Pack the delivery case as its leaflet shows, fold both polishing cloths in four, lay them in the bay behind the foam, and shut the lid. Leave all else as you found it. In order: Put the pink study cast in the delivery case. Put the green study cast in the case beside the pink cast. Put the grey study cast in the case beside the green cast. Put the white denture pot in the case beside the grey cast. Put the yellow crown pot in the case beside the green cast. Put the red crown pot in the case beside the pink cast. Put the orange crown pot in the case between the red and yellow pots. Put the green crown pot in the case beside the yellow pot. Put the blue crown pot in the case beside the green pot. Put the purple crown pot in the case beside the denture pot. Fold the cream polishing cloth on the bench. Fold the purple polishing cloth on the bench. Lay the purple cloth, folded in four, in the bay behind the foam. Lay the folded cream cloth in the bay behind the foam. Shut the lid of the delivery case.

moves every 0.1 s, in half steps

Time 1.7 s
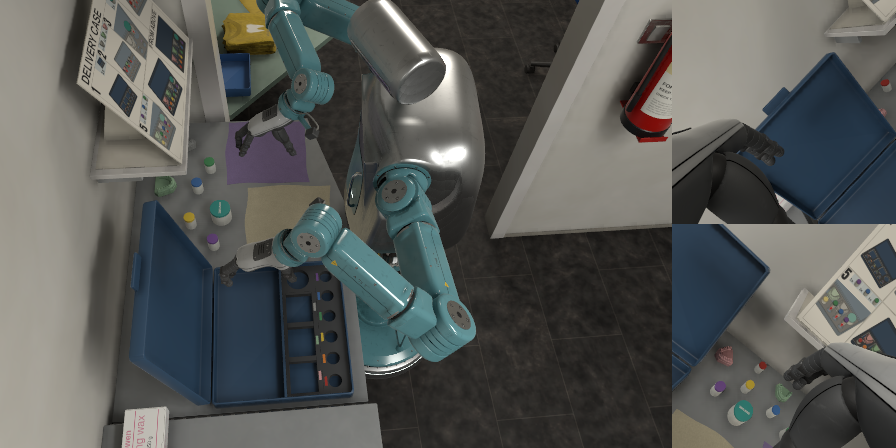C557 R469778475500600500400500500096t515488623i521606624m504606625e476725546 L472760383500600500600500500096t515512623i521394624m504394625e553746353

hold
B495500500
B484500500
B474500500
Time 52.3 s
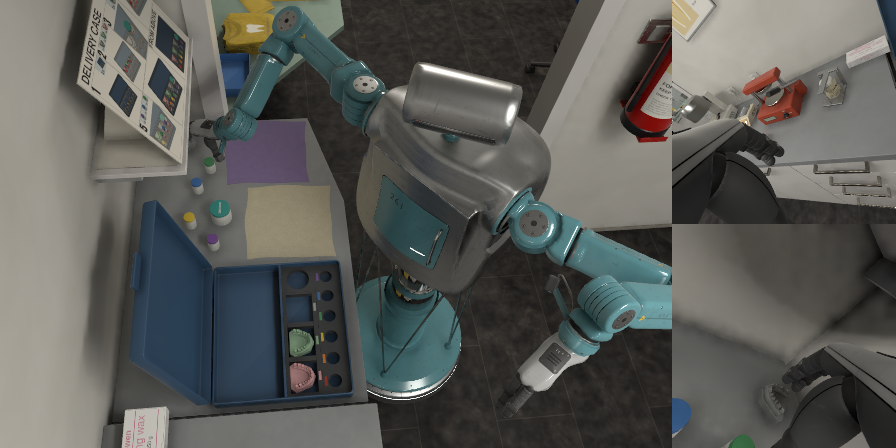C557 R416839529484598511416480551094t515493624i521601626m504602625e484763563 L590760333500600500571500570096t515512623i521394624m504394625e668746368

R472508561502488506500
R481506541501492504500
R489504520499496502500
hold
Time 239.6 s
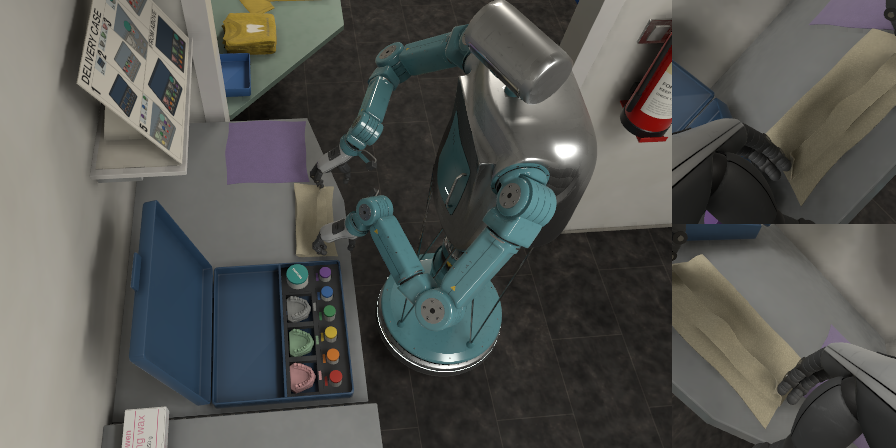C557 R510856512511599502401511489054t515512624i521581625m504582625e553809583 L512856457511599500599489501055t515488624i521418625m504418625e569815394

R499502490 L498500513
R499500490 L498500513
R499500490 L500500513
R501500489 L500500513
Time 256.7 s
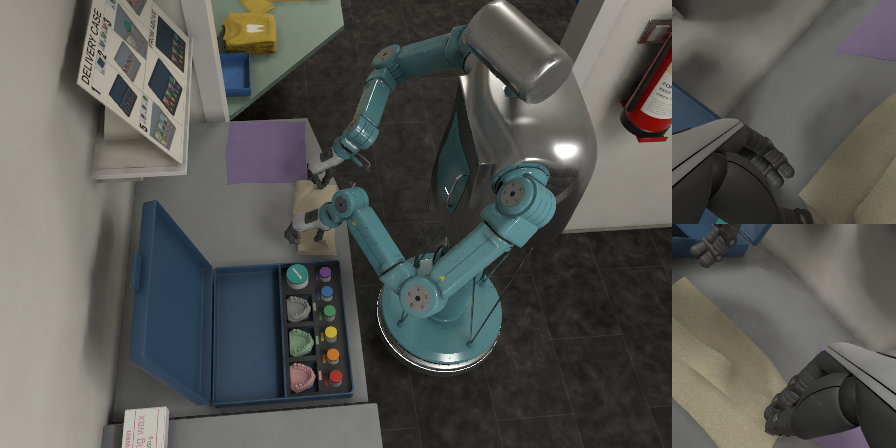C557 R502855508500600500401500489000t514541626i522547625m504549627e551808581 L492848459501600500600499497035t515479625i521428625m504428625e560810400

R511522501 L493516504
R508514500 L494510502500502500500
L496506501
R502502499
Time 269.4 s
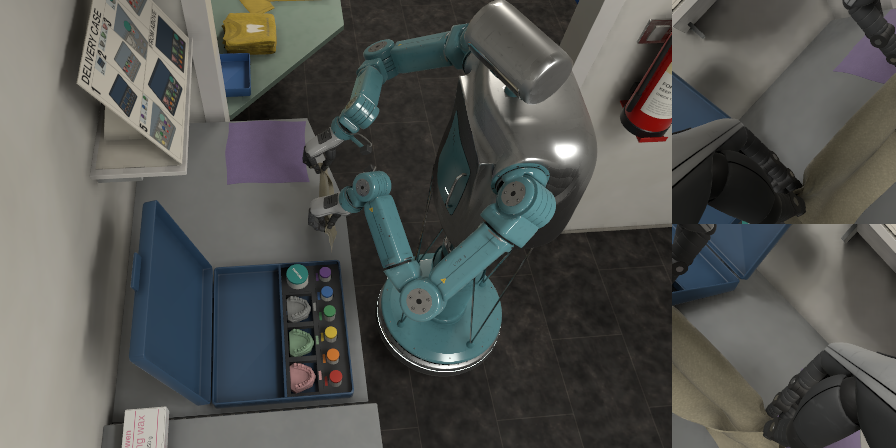C557 R500831505500600500401500485001t514536624i521550626m504554625e543801578 L504832460500600500600500497001t515465625i521449626m505448625e559808396

R526512496e504504501 L518518497
R511518497 L503522497
R495524497499502498500 L491526497
R485528498 L480524498499500498500
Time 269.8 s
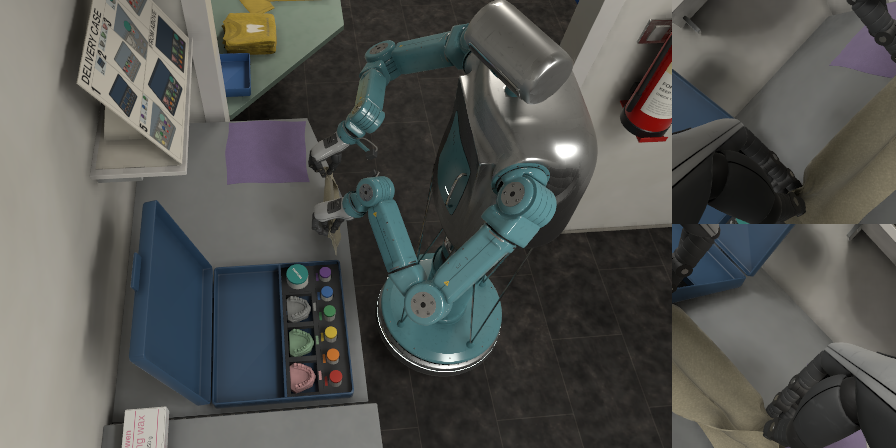C557 R503835504500600500401500486001t514536624i521550626m504554625e544802578 L505836459500600500600500498001t515465625i521449626m505448625e562810395

R480526498 L477522499
R477522499501500498500 L475518499501500496500
R474518497501500496500 L475518499501500496500
R472516496500500494500 L472516498501500496500
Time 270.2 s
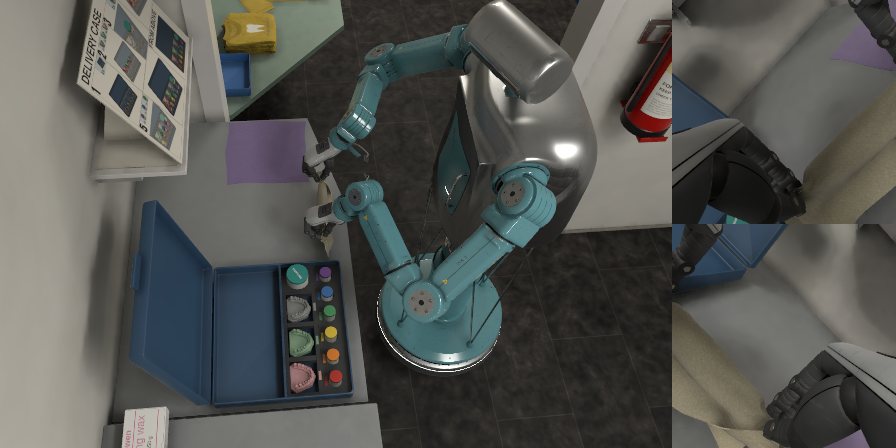C557 R498840504502600501401502486001t514536624i521550626m504554625e544803576 L500841459503600500600497498001t515465625i521449626m505448625e561810397

R472516498500500494500 L474518497500500494500
R472518498501500496500 L475518499500500494500
R474520497501500496500 L475518499501500496500
R476520497502500493500 L476518497501500496500
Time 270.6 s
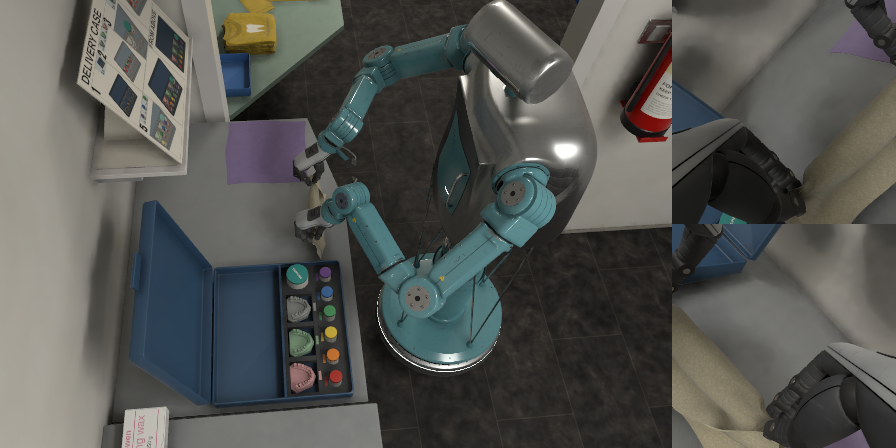C557 R493844503507600501401507486001t514536624i521550626m504554625e543803573 L495845459508600500600492498001t515465625i521449626m505448625e559809400

R477520499 L477518499500500494500
R475520499501500496500 L477520499498500494500
R475522499500500494500 L477520499498500494500
R476522497500500494500 L477522499500500494500
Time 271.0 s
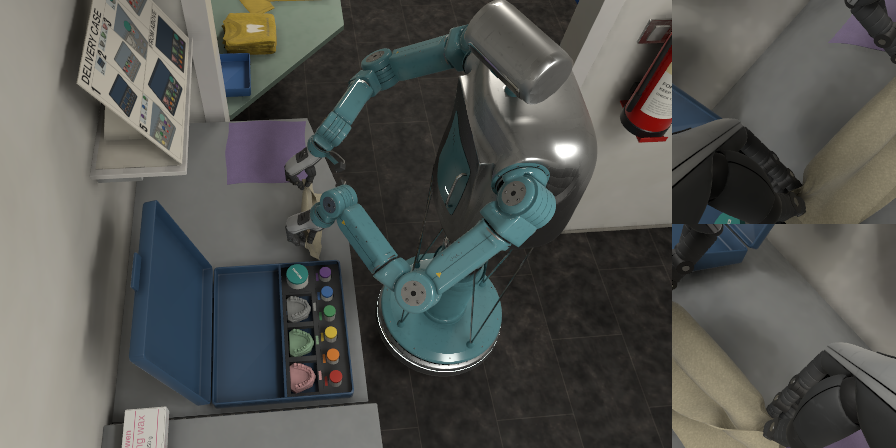C557 R488848503512599502402512486001t514536624i521550626m504554625e542803570 L490849458512599499599488498001t515465625i521449626m505448625e556809403

R476522497500500494500 L477522499500500494500
R477522499500500494500 L478522496500500494500
R477522499500500494500 L479522498500500494500
R479522500502500493500 L479522498500500494500
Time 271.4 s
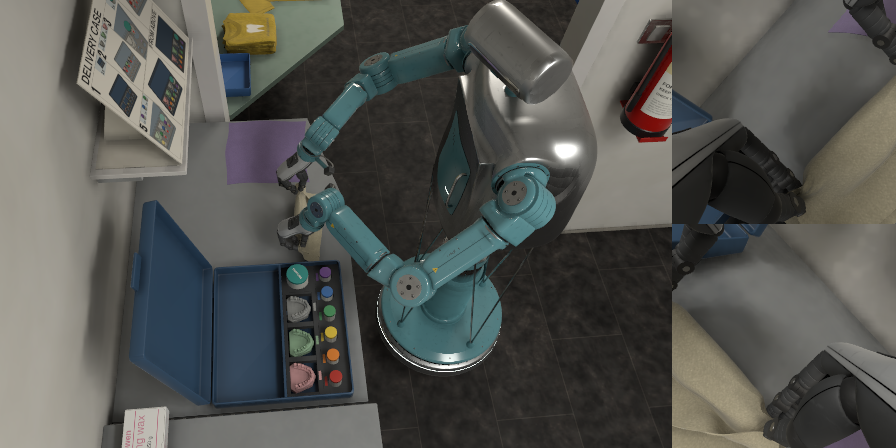C557 R483853503516599502402516486001t514536624i521550626m504554625e540802566 L486853458517599500599483498001t515465625i521449626m505448625e554808406

R479522500502500493500 L479520498500500494500
R483518499501500496500 L483516499
R487512500 L489512499499500498500
R494506500500500500500 L496508499
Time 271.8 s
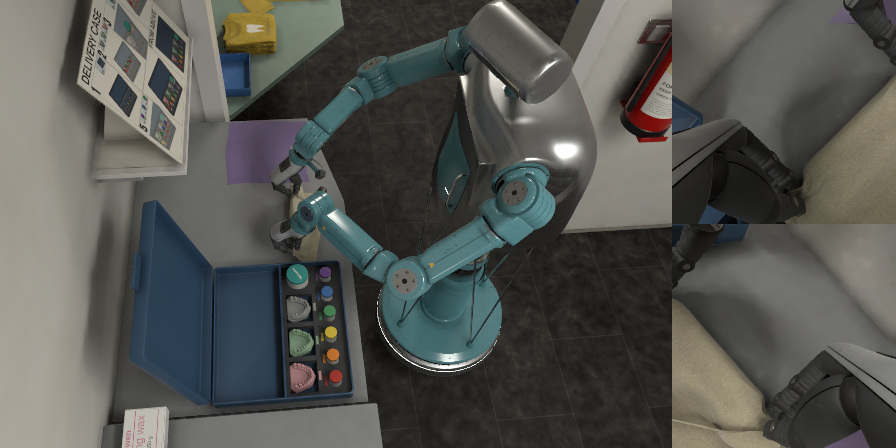C557 R479857502520598503403521486001t514536624i521550626m504554625e539802562 L482857458521598500598479498001t515465625i521449626m505449625e552807409

hold
L500500500500500500500
hold
R500500500t502511497
R498498501t502505498i500500499m500503499 L498498499t501494498i500501500m499497500
R496496499t501493500i501514502m500513500 L496496499t501506499i501487501m499486501
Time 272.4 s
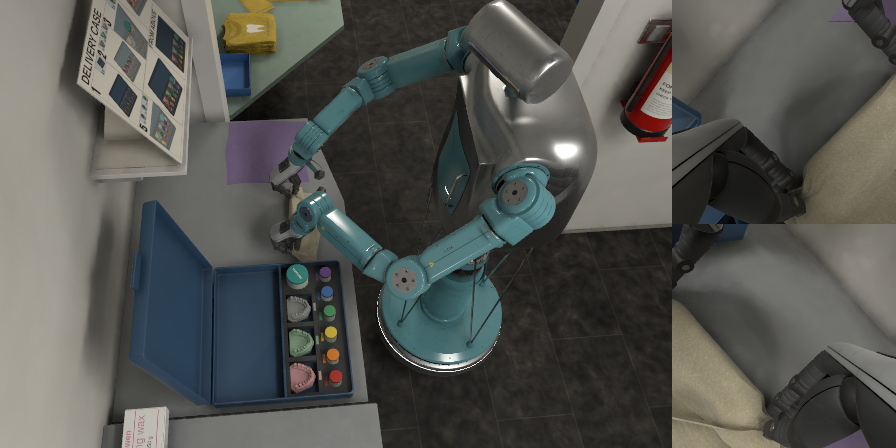C557 R479857503520598503403521486002t514536624i521551626m504555625e539802562 L482857458521598499598479498001t515465625i521449626m504448625e552807410

Rt501484500i500521500m500515500 Lt501515499i500479500m500478500
Rt500483500i500519500m500515500 Lt500517500i500479500m500483500
Rt500489500i500513499m500510500 Lt500512500i500486499m500489500
Ri500506499 Lt500505500m500496500
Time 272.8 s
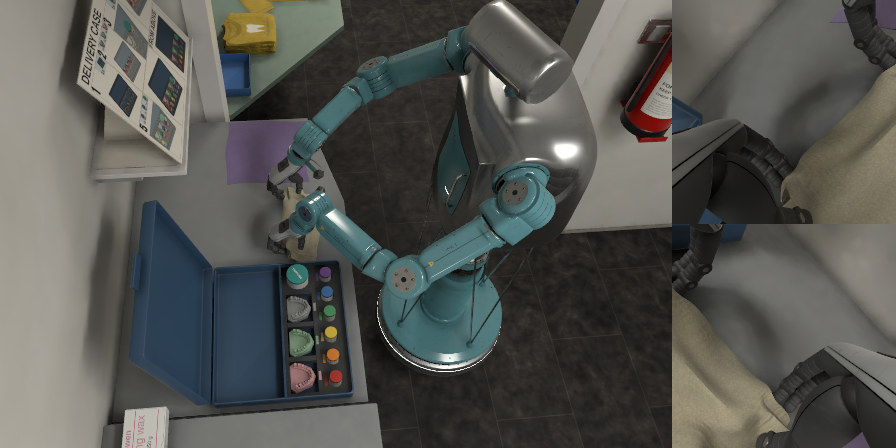C557 R479857502520598503403521486036t515521624i521572626m504572625e539802562 L481857458521598499598479498037t515480625i521428626m504427626e551807410

Lt500501500
hold
hold
hold
R502494499 L498492499
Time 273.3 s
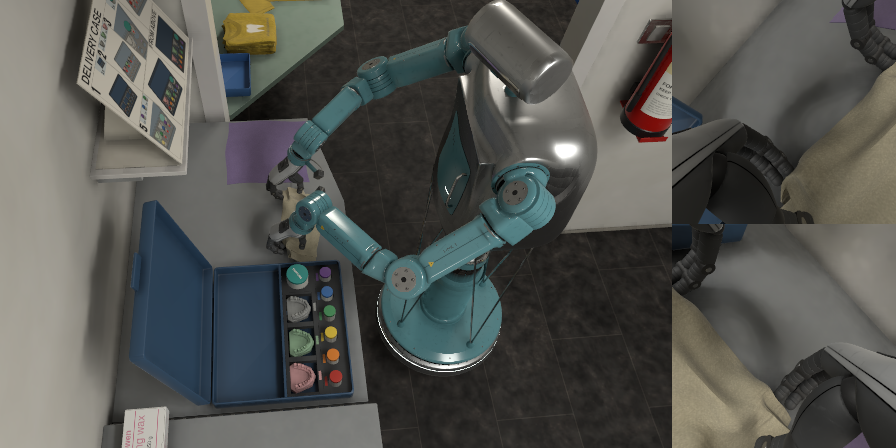C557 R479857502520598503403521486040t515519624i521574625m504574625e539802562 L481857458521598499598479498040t515481625i521426626m504426626e551807410

R502486501e494490506 L498482499e492488494
R502476501 L498472499
R505472503 L500468500
R507470502 L499464498
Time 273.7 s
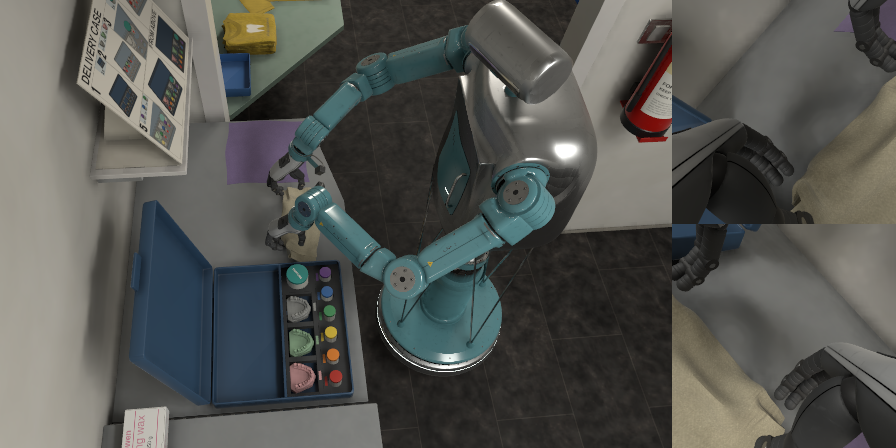C557 R480852503520598503403520486040t515519624i521574625m504574625e538800563 L481851457521598499598479498040t515481625i521426626m504426626e550804409

R507470504 L500462494
R507470504 L501464491
R510472505 L503468489
R510478505 L503474489
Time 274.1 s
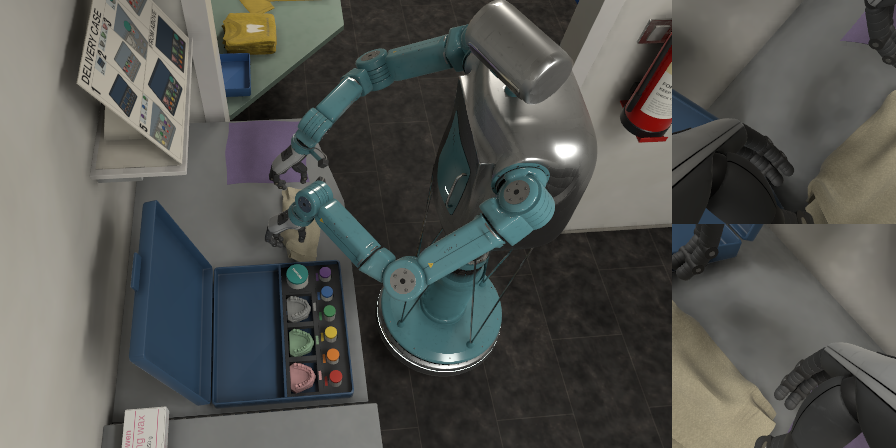C557 R481846504520598503403520486040t515519624i521574625m504574625e537798566 L481844455521598499598479498040t515481625i521426626m504426626e549802406

R507486504 L502482493
R503494503 L501492498
R501498502
hold
hold
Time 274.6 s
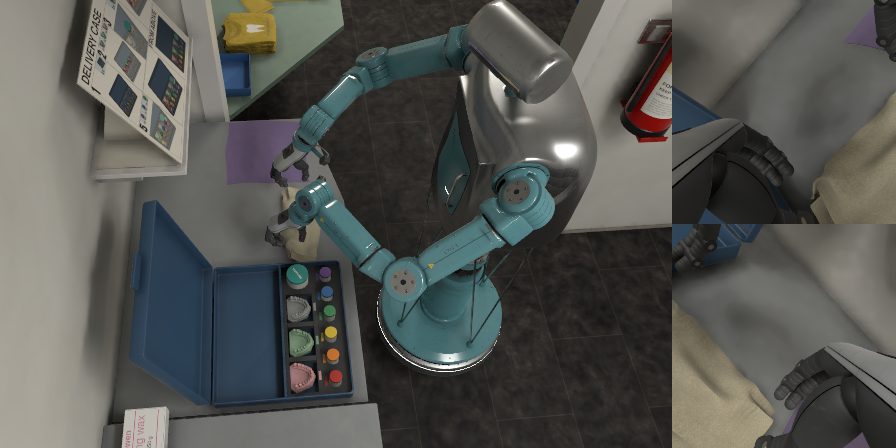C557 R482844504520598503403521486040t515519624i521574625m504574625e537798567 L482842455521598499598479498040t515481625i521426626m504426626e549801405

R502500501501506502500t500505500i500496500m500495500 L501498498501506502500
R507500502499514504500 L503498495502514506500
R514502504500520506500t500505500i500496500m500495500 L504498493500522508500
R518506505500524506500t500501500i499500500m499500500 L506498492501526510500
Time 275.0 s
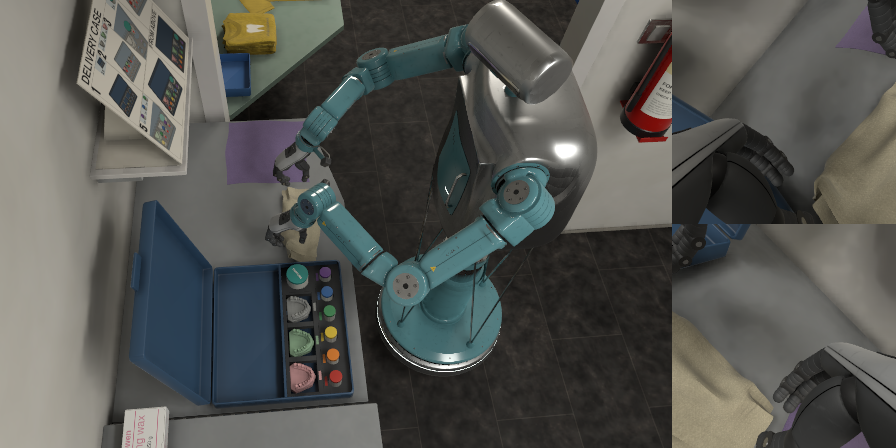C557 R484844505518598501402518495031t515524624i521570625m504570625e538799567 L482842454518598498598482488040t515481625i521426626m504426626e550802403

R518508505500528508500t500504500i500497500m500499500 L506498492501528510500
R518508505500528508500t500501500i500499500m500498500 L506498494503528510500
R520508504500528508500t500502500m500499500 L505498496502530508500
R521510506500528508500t500506499i500497500m500497500 L505500496502530508500
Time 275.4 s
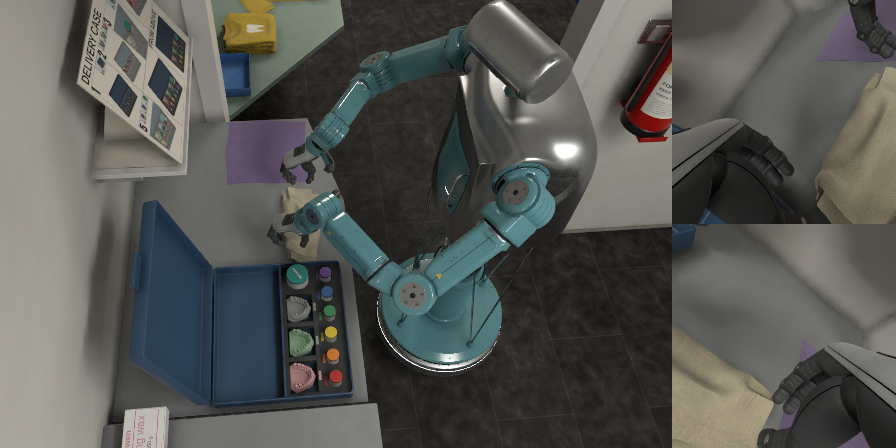C557 R487846506512599498402512515027t515526624i521569625m504568625e541803567 L483841452510599496594489468040t515481625i521426626m504426626e554802397

R523514506502528508500t500501500i500499500m500499500e509514495 L506500500504530507500
R523516506502528508500t500499500e508514491 L508500500504528507500
R522520504502528506500m500501500e511518488 L508500500504528505500
R523524506502528506500e512520486 L506500500504530505500
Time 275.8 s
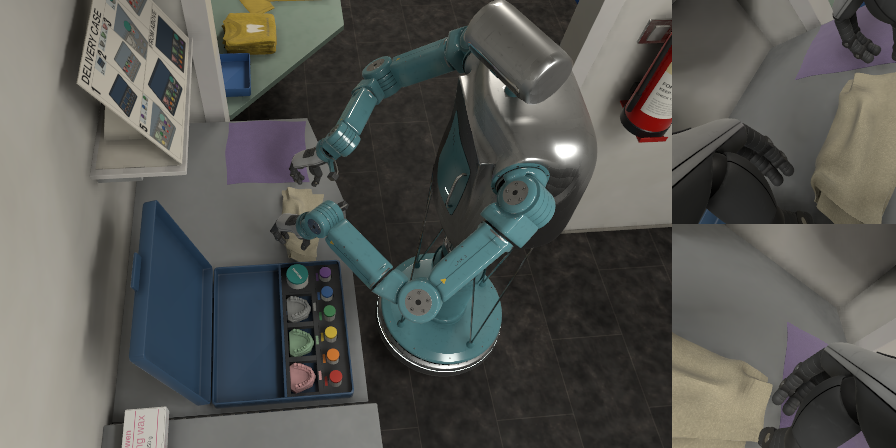C557 R491849507506600498406507533025t515527624i521568625m504567625e543806566 L484841452505600497587494451040t515481625i521426626m504426626e556802393

R523530506504528507500 L506500500504530505500
R522532504504528507500 L508500500504528505500
R518528503504522505500 L506500498503522503500
R513518502503514503500 L504500499502516501500
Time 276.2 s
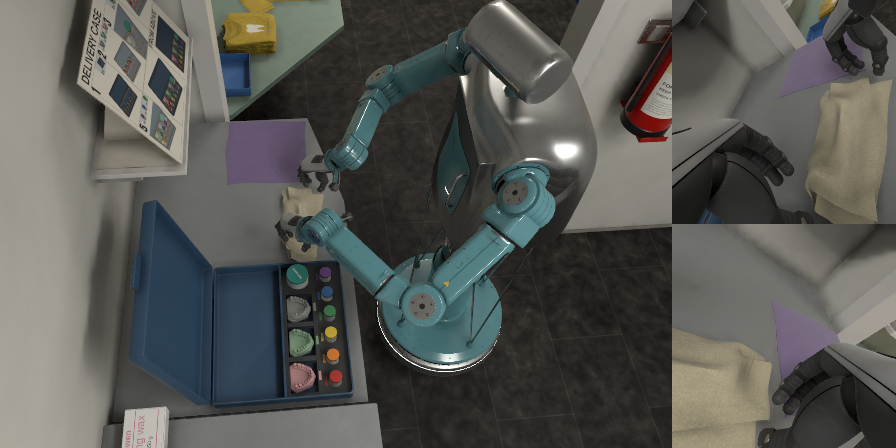C557 R496855508501600499415501552026t515526624i521568625m504568625e546811562 L486841452500600499573499432040t515481625i521426626m504426626e557801390

R507510502502508501500 L502500499502508499500
L500500500
hold
hold
hold
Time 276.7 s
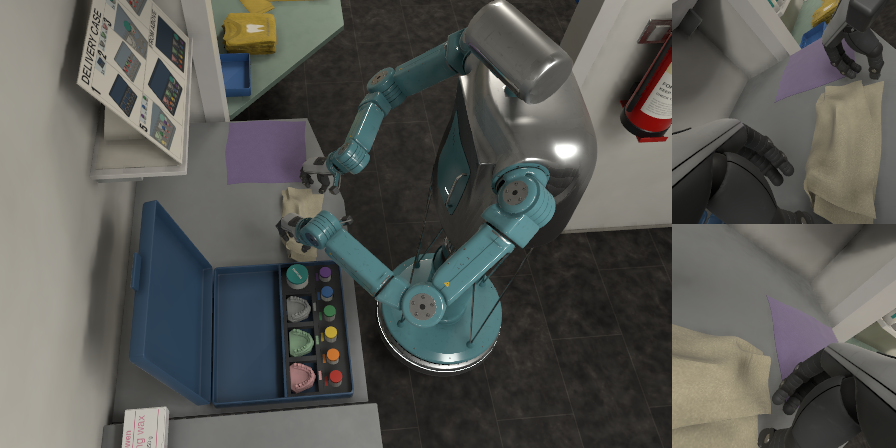C557 R497857508500600500417500555026t515526624i521568625m504568625e547812561 L486841452501600500571500429040t515481625i521426626m504426626e557801390

R498508501505500494500
R498516499510500491500
R499518498508500493500
R500516500
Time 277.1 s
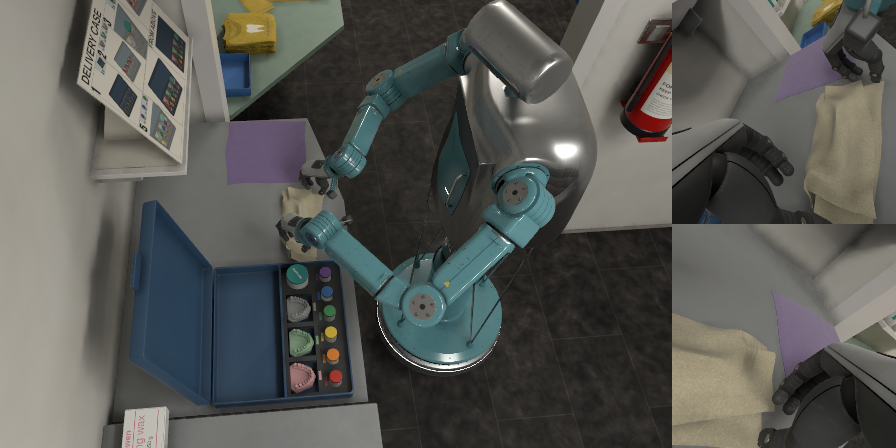C557 R497859508504600505417501556026t515526624i521568625m504568625e546812559 L486841452501600500571500430040t515481625i521426626m504426626e557801390

R502514499
R500510500
R502508499
hold
hold
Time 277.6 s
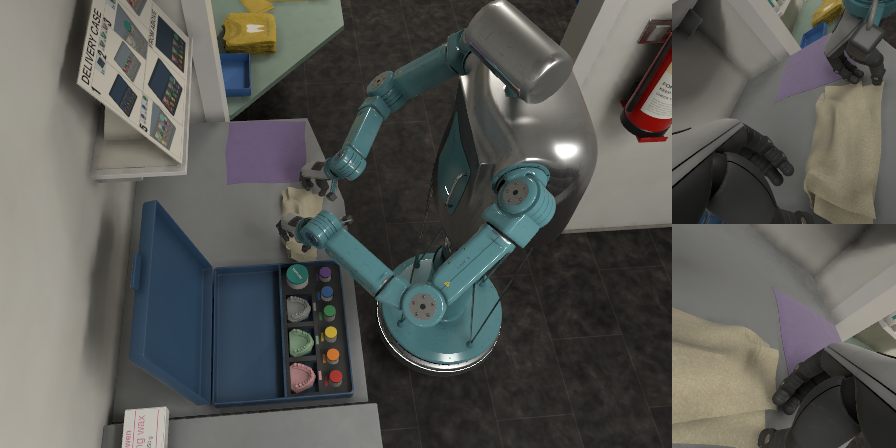C557 R497860508504600505417500556026t515526624i521568625m504568625e546812558 L486841452501600500571500430040t515481625i521426626m504426626e557801390

R501506502
hold
R500504500i500500501
hold
Rt501499501i501500501
hold
Rt501500500i501501500
R502506499t500500499
Rt500505500i500495500m500497500
R504504499m500495500
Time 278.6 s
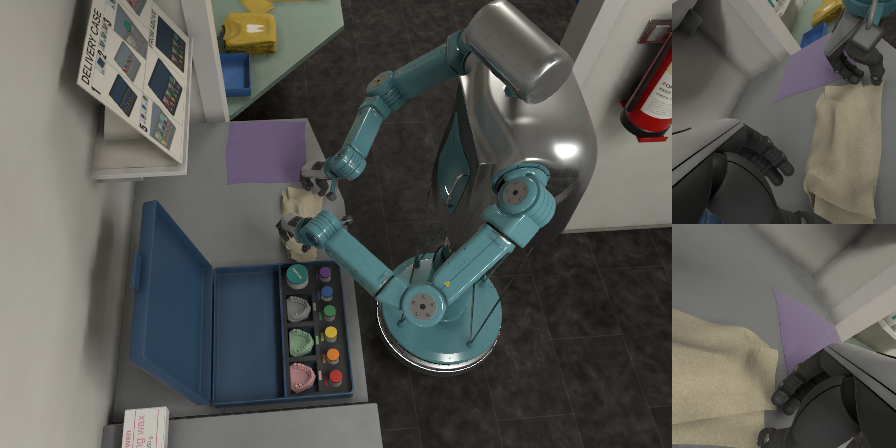C557 R497860508504600505417500556023t515528625i521566626m504566625e546812558 L486841452501600500571500430040t515481625i521426626m504426626e557801390

R507504496i500494500
R509506495t500505500i500493500m500495500
R509506495t500506500i500494500m500495500
R510504497t500505500m500495500
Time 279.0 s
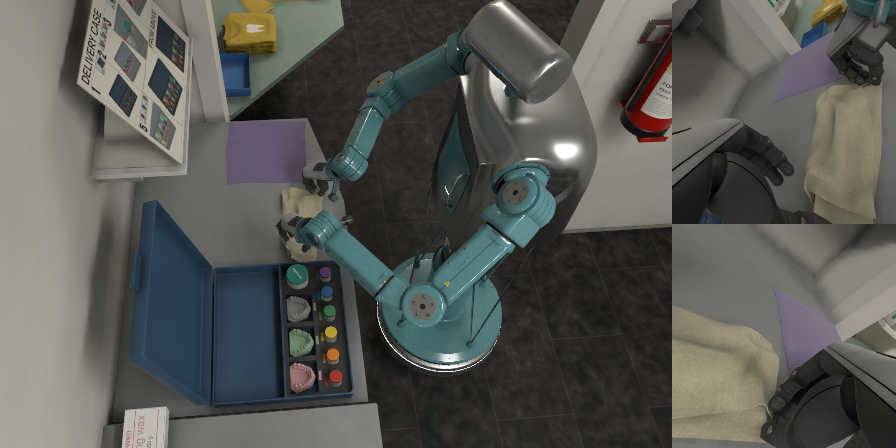C557 R498860507504600505417500556010t515534625i521558626m504560625e547812558 L486841452501600500571500430040t515481625i521426626m504426626e557801390

R510506497t500502499i500497499m500499500
R507504496t500505498i500494498m500498499
R507504496t500509497i499492498m500497499
hold
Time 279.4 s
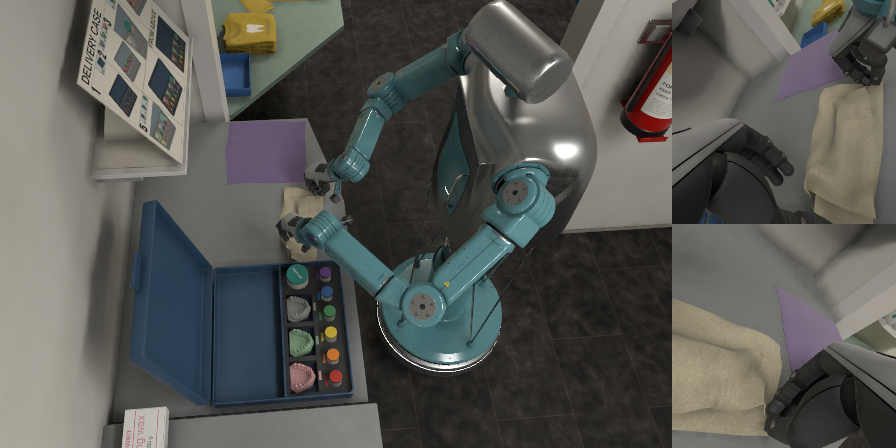C557 R499861506504600505417501556000t516541623i521552624m504557624e547813557 L486841452501600500571500430040t515481625i521426626m504426626e557801390

R502504499
Ri500497499
hold
Rt501502499i500498499
Rt501501500
Rt501500500i500499500
hold
Rm500501500
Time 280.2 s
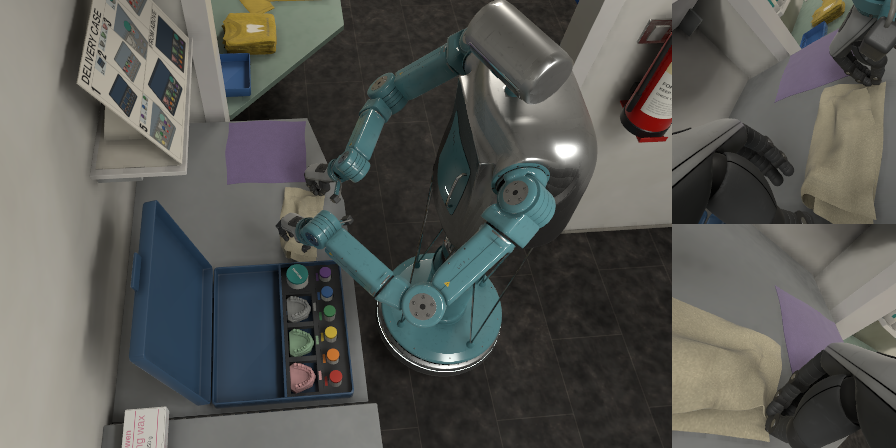C557 R499861506504600505417501556000t515540623i521551625m504556624e547813557 L486841452501600500571500430040t515481625i521426626m504426626e557801390

Ri500500499
Rt500500501i500501500
R500500500
R500496500t500495501i500506501m500505501
R500496500t500487501i500514501m500511501
R500494500t500482501i500518501m500514501
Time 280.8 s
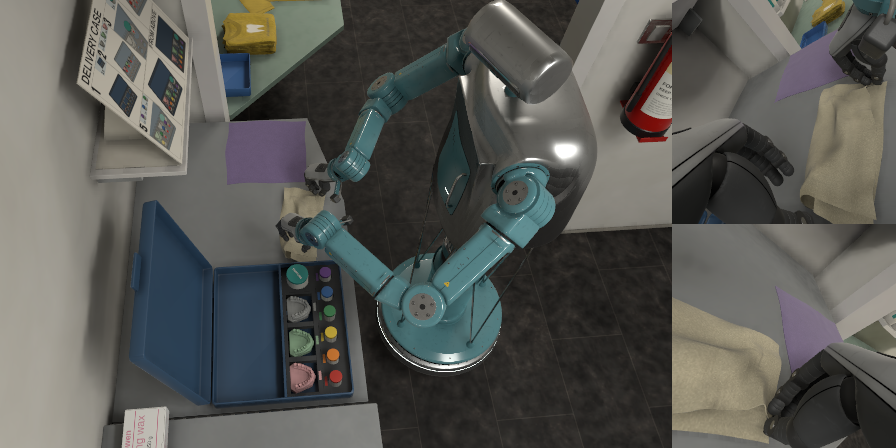C557 R499860506505600505417501555009t515535624i521558625m504561625e547813557 L486841452501600500571500430040t515481625i521426626m504426626e557801390

R500492500t500486500i500515500m500511500
R500486500i500508500
R500480500502498499500
R499472496502488499500
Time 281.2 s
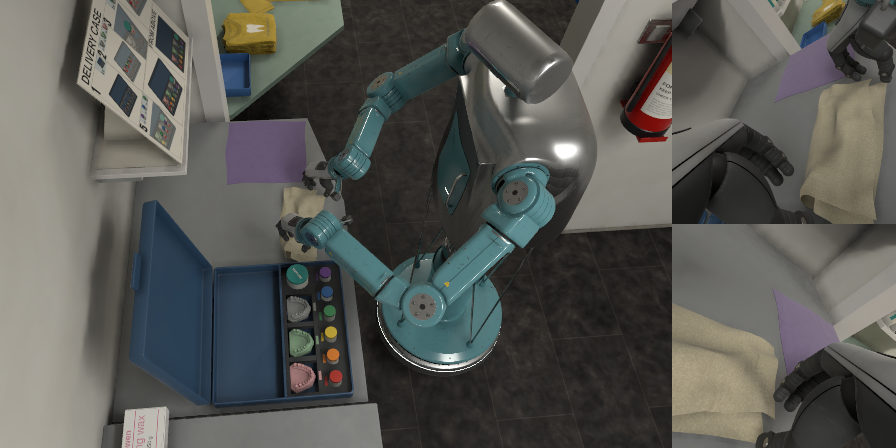C557 R499857506505600505416501555035t515522624i521572625m504572625e546812558 L486841452501600500571500430040t515481625i521426626m504426626e557801390

R496466493500476500500
R495462489500468500500
R494464487500466500500
R495478491500478500500
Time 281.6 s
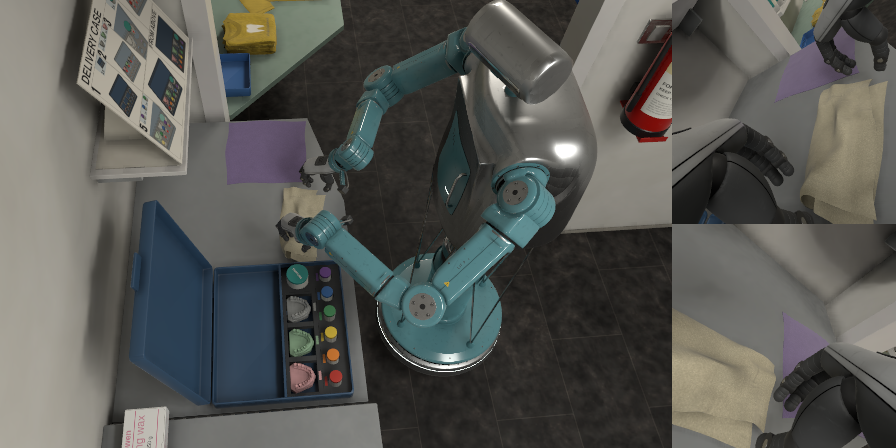C557 R498850504503600507407501537035t515522624i521572625m504572625e544809561 L486841452501600500571500430040t515481625i521426626m504426626e557801390

R499492496
hold
hold
B502500500
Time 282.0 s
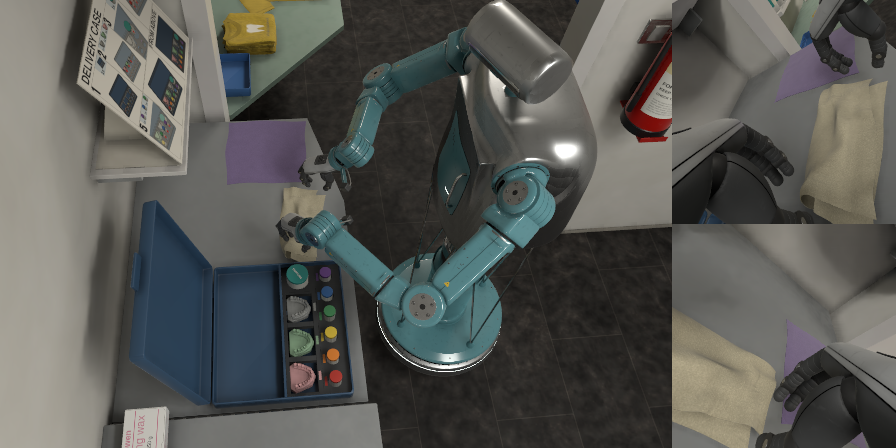C557 R498849504503600507406501533035t515522624i521572625m504572625e544808562 L486841452501600500571500430040t515481625i521426626m504426626e557801390

B511503497
B524506493
B535509490
B537509490
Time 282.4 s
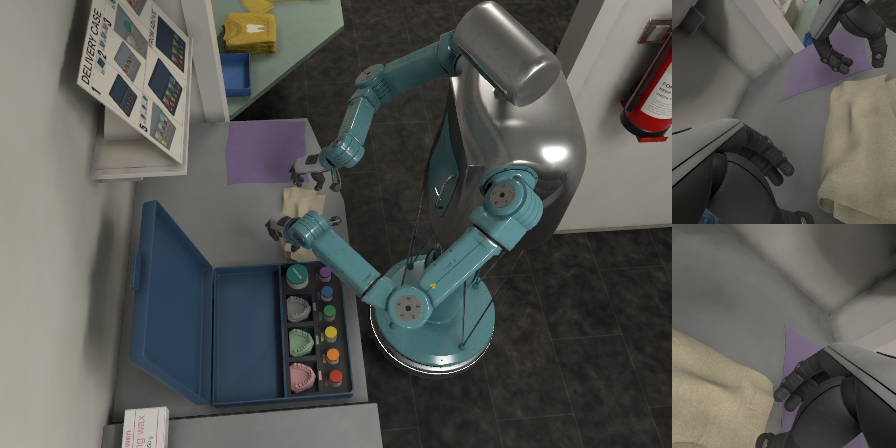C557 R490848503503600506406501535035t515522624i521572625m504572625e536808560 L476841452500600500570500428040t515481625i521426626m504426626e547801388

B527507493
B511503497
hold
hold
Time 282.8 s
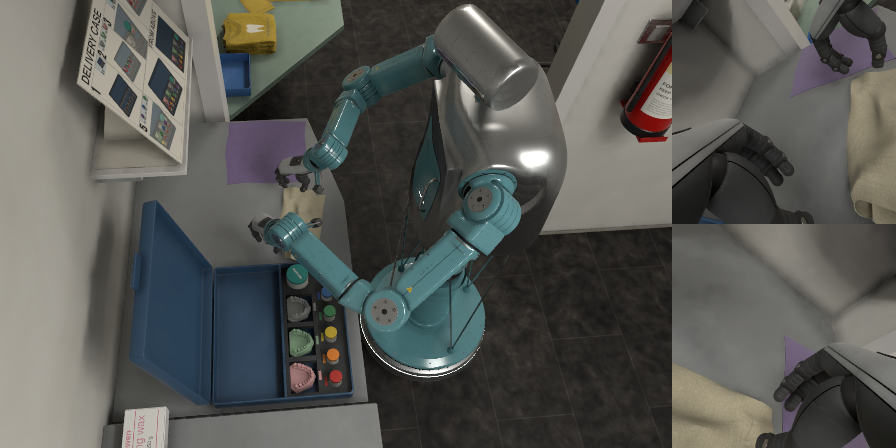C557 R483849502503600506407501536035t515522624i521572625m504572625e530808559 L469841452501600500569499427040t515481625i521426626m504426626e538801387

hold
hold
hold
hold
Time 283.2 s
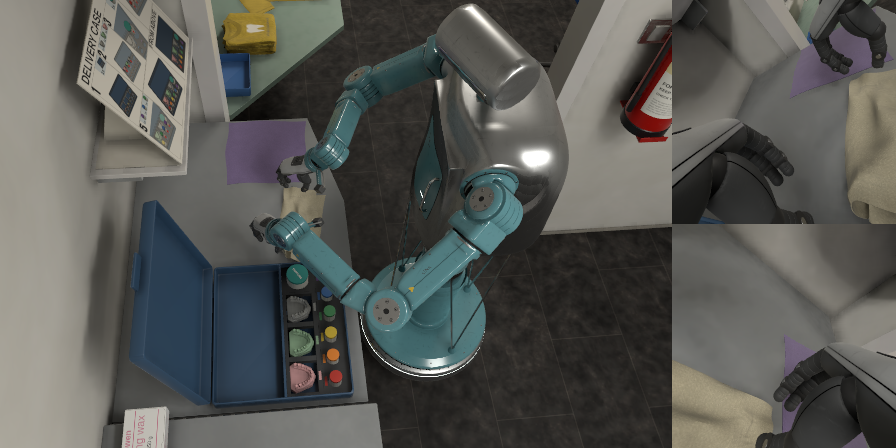C557 R483849503503600506407501536035t515522624i521572625m504572625e530808559 L469841452501600500569500427040t515481625i521426626m504426626e539801387

R504498501498492501500 L502500499500504500500t500498500i500501500m500501500
R508498500498484501500 L501500502500508500500t500494499i500504499m500502499
R513496500496474501500 L503500503500512500500t500498500i500502500m500502500
R514492498496468501500 L506500505500516500500
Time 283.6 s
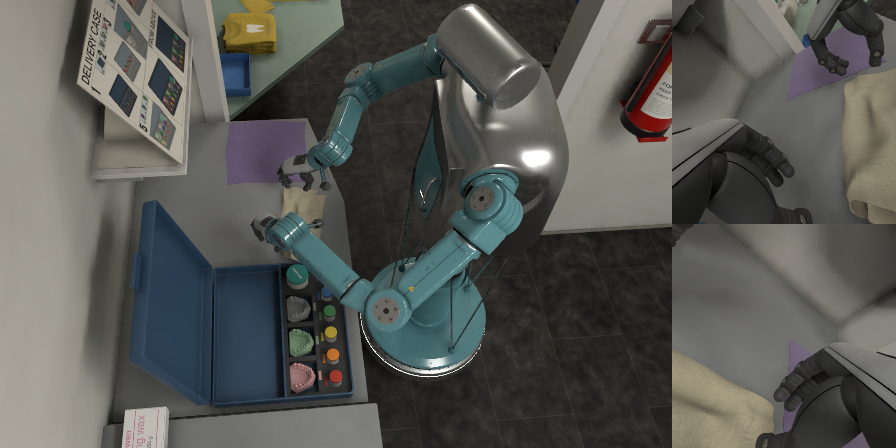C557 R484848502502600505403501526035t515522624i521572625m504572625e531808563 L469841452501600500565500424034t515477624i521428625m504427625e538800387

R514492498496466499500 L504502505500516500500
R514494498496466499500 L504502507500516500500t500501500
R514496498494464500500 L505502511500518500500
R515496495496464501500 L505502511500518500500
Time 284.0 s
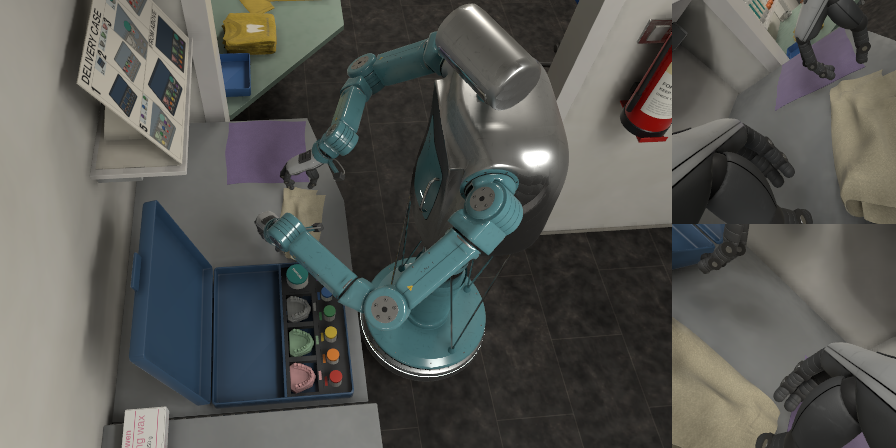C557 R487847502501600502400501500035t515522624i521572625m504572625e533807571 L470842453500600500555500416036t515478624i521428626m504428625e537800388

R513496496496466501500 L504502513500516500500
R513496494496466499500e502482533 L504502513500516500500
R513498494498464501500 L505504515500516500500
R513498494498464501500 L505506515500516500500
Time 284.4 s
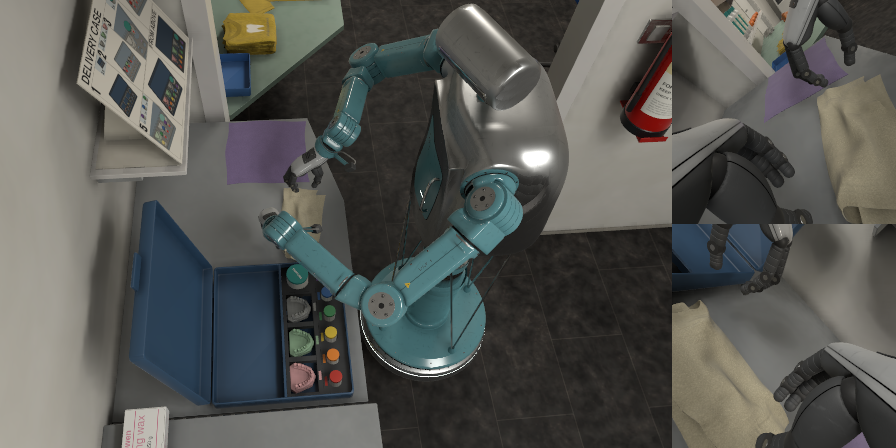C557 R490846500500600501403500474035t515522624i521572625m504572625e534804578 L471842456500600500544500410036t515479624i521428626m504428625e536800390

R513500494498466501500 L507504517500518500500
R512500492500466500500 L507504517500518500500
R512500492500464500500 L506504519500516500500
R512500490499464498500 L506504519500516500500
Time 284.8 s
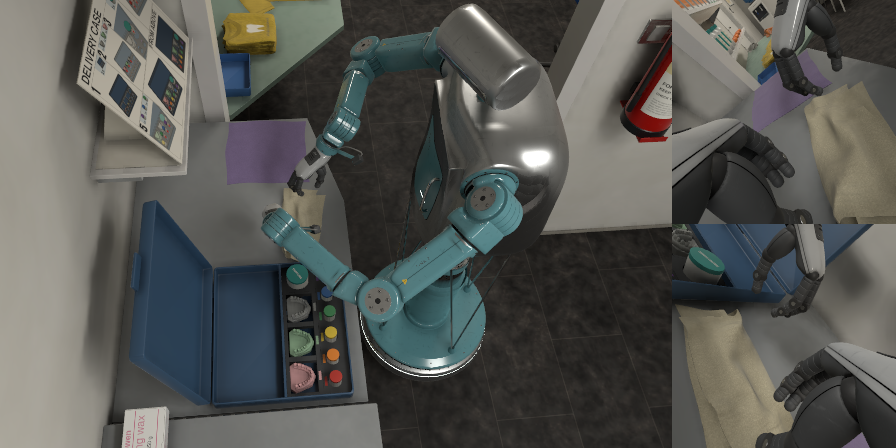C557 R493846499499600500411499454035t515522624i521572625m504572625e534801582 L473843459500600500534500406036t515479624i521428626m504428625e534800393

R512500490499466498500 L506504521500516500500
R511502488500466500500 L506504521500516500500
R510502486500464500500 L508504525500516500500
R510502486499464498500 L507506529500516500500
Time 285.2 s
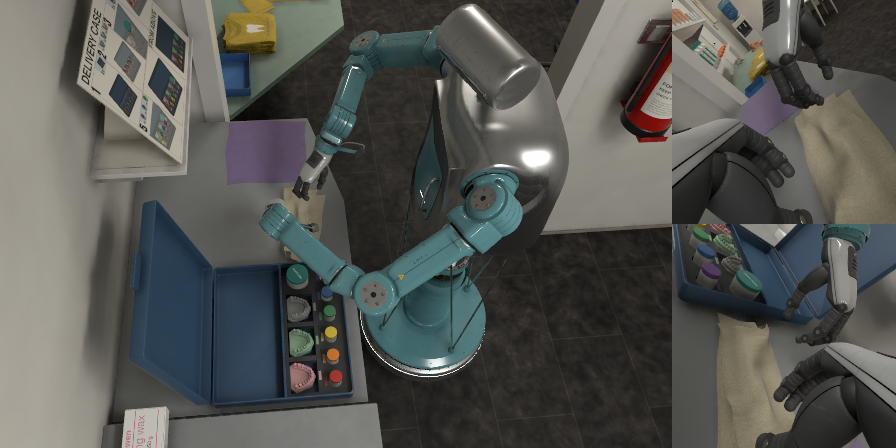C557 R495846497499600500427500432035t515522624i521572625m504572625e534798584 L474844464500600500523500403036t515479624i521428626m504428625e532800397

R508500485499466498500 L506508534500518500500
R505500482500466500500e484480496 L507508536500518500500
R504502478498464501500e483480491 L507508538500516500500
R501502477499464502500 L507508536500516500500
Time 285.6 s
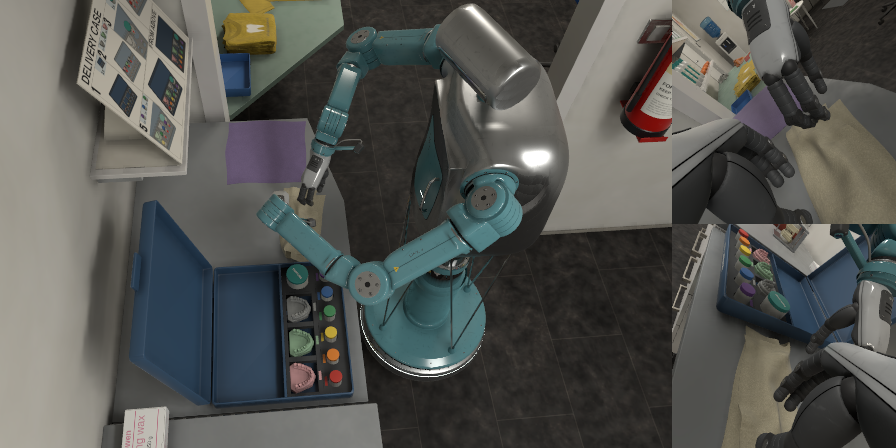C557 R497846492500600500450500414035t515522624i521572625m504572625e530794583 L476846472500600500509500400036t515479624i521428626m504428625e530800403

R500504473501466502500 L506512534500516500500
R501504468501466502500 L507514531499516498500
R500506465501466504500 L507518529501514496500
R500512465501466504500 L505522524500512492500
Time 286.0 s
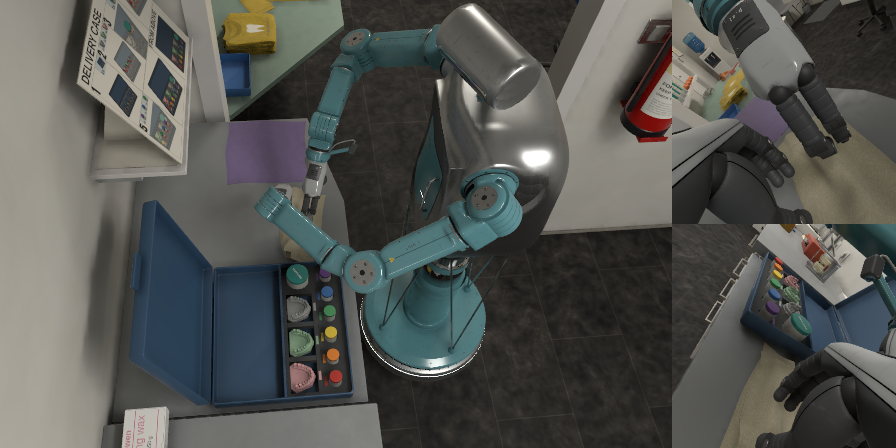C557 R497847486498600500473499404035t515522624i521572625m504572625e526793577 L477849479502600500497500400036t515479624i521428626m504428625e527800410

R500524465501468504500 L502534514500508492500
R499534469501472504500 L500540506499504496500
R500542479501482504500 L500536500
R500542492 L500524500
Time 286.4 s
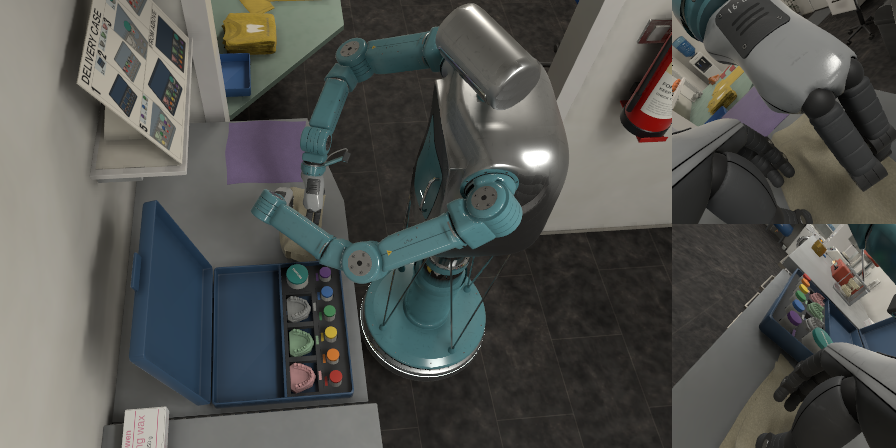C557 R496854480495600501492500400035t515522624i521572625m504572625e524794569 L478856481505600499493499400036t515479624i521428626m504428625e527801416

R500526500502500499500 L500514500
R501508502502500499500
hold
hold
R500502500
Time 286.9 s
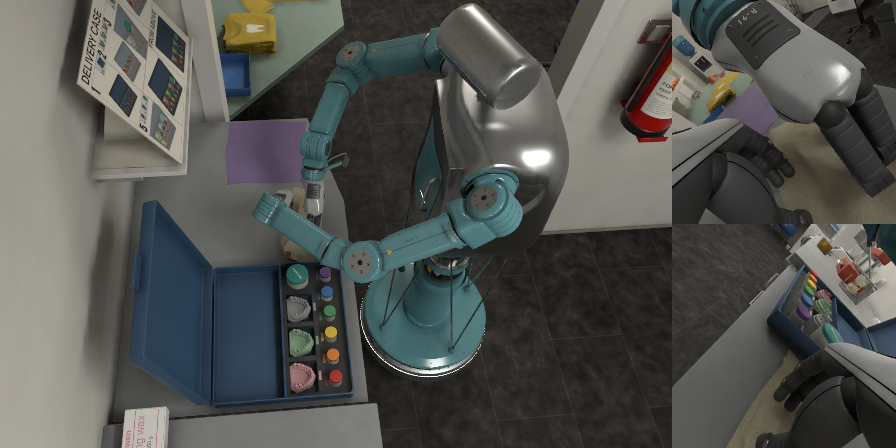C557 R496857480495600501493501400035t515522624i521572625m504572625e524796568 L478858481505600499493499400036t515479624i521428626m504428625e527802417

R498506501 L500506500
R500512500 L500510500
R500514500 L500514500
R500514500 L500514500
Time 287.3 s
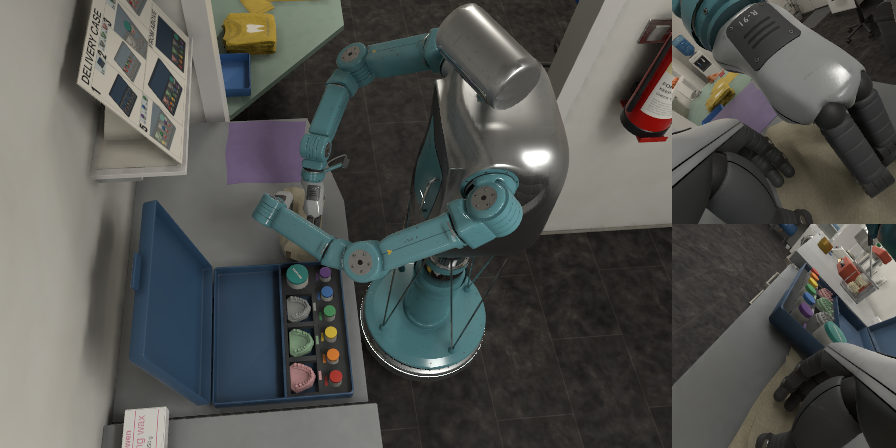C557 R496859480495600501493501400035t515522624i521572625m504572625e525797568 L478860481505600499493499400036t515479624i521428626m504428625e528802417

R500510500 L500510500
R500508500 L502508499
hold
R499508502 L499508498
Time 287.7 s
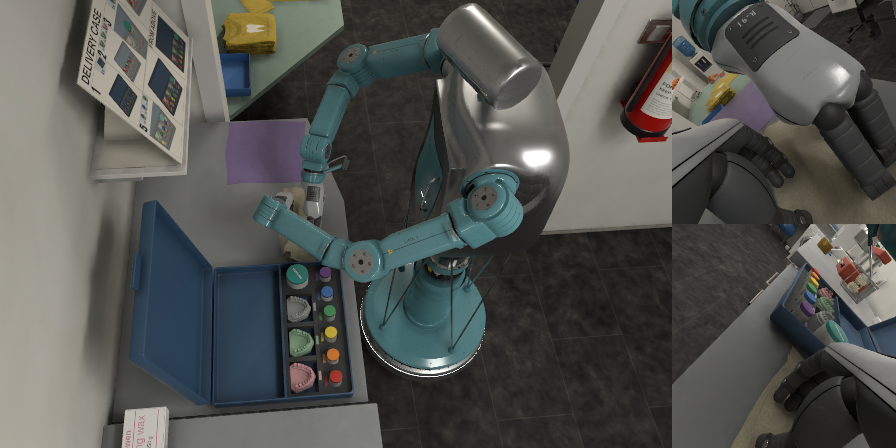C557 R496860479495600501493500400035t515521624i521571625m504572625e525797568 L478860481505600499493500400036t515479624i521428625m504428625e528803418

hold
Ri501502500
Lm500499501
Li500499500
R501506502i500502501 Lm500498501
hold
Ri500502501 Lt500499500i499499500
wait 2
Li500499500
Ri500503500 Lm499498501
Ri500502500 Lt500499500
Rt500505500i500496500m500495500 Lt500495500i500504500m500504501
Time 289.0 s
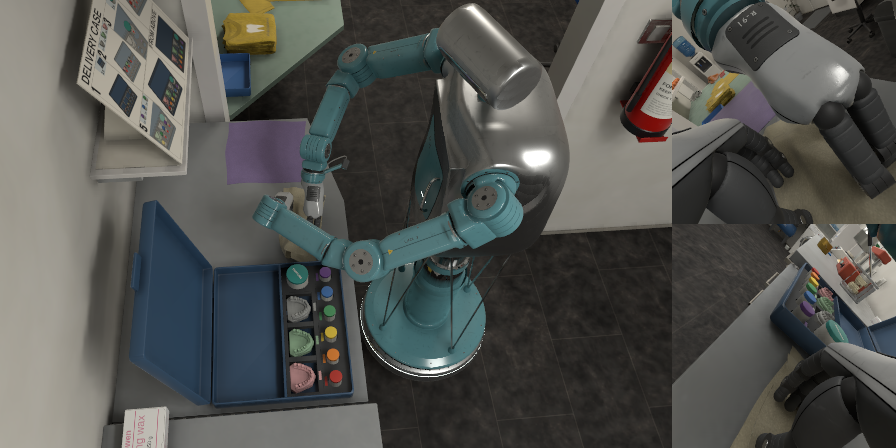C557 R496860479495600501493500400035t515522624i521572625m504572625e525797568 L478860481505600499493500400036t515479624i521427625m504428625e528803418

R501506502500500500500i500496500 Lm500504500
Rm500495500 Lt500495500i500505500m500505500
R499508502t500504500i500496500m500495500 L501506498t500495500i501505500m500505500
Rt500504500i500496500m500495500 Li501505500
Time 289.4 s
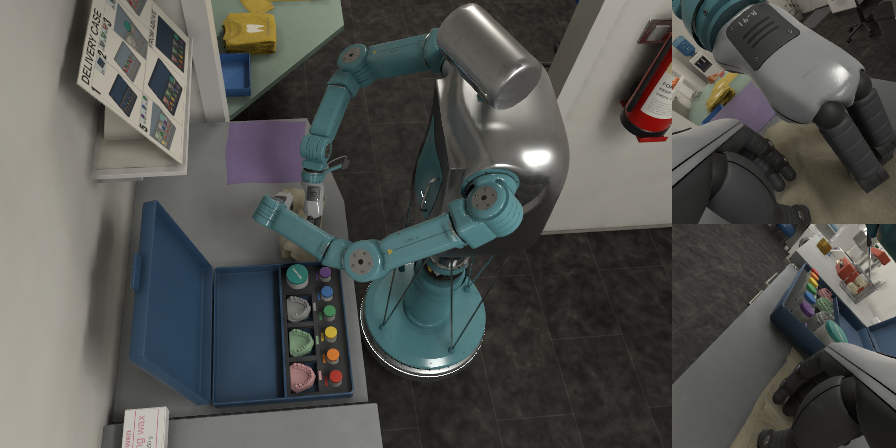C557 R496860479495600500493500400026t515526624i521568625m504565625e525797568 L478860481505600499493499400025t515473625i521433625m504434625e528803418

Rt500504500i500496500m500495500 Lt500495500i500505500m500504500
Rt500505500i500495500m500495500 L502508499t500495500i500505500m500504500
R501506502t500505500m500495500 Lt500495500i500505500m500504500
Rt500505500i500495500m500495500 Lt500494500i500506500m500504501
